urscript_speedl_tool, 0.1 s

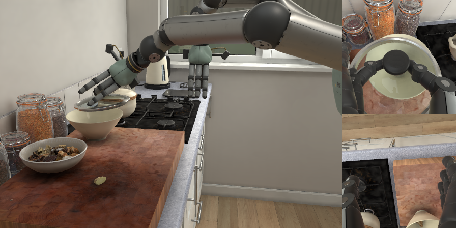R 97 235 1073, 0 100 0, -16 0 -99, 126, tips 0 -75 145, 23 74 147, 0 74 147, -23 74 147. L -220 229 1011, -72 60 34, 41 -2 91, 25, tips 0 19 143, 23 -79 145, 0 -24 145, -23 -78 145. Camera 1371, 0 29 96, 100 0 0

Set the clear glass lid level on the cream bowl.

speedl(in_tool([0.000, 0.000, 0.000, 0.00, 0.00, 0.00]), a=5) # right
rq_move(0) # right
set_thumb([0.000, 0.000, 0.000]) # right
set_index([0.000, 0.000, 0.000]) # right
set_middle([0.000, 0.000, 0.000]) # right
set_ring([0.000, 0.000, 0.000]) # right
speedl(in_tool([0.056, 0.045, 0.092, 0.03, 0.05, -0.02]), a=5) # left
rq_move(238) # left
set_thumb([0.000, 0.000, 0.000]) # left
set_index([0.000, 0.000, 0.000]) # left
set_middle([0.000, 0.000, 0.000]) # left
set_ring([0.000, 0.000, 0.000]) # left
